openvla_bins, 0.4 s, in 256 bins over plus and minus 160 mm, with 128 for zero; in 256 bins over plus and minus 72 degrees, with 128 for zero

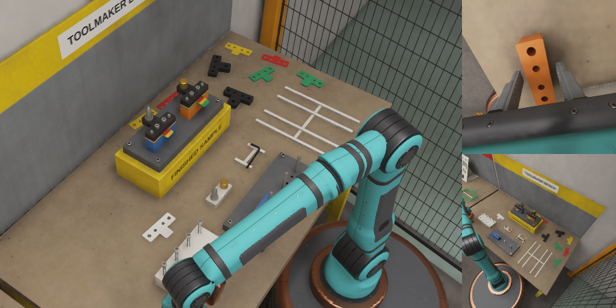R -102 408 1301, -7 65 76, -84 -45 31, 50. Camera 1292, 7 -65 -76

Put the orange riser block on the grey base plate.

128 131 131 128 128 128 117
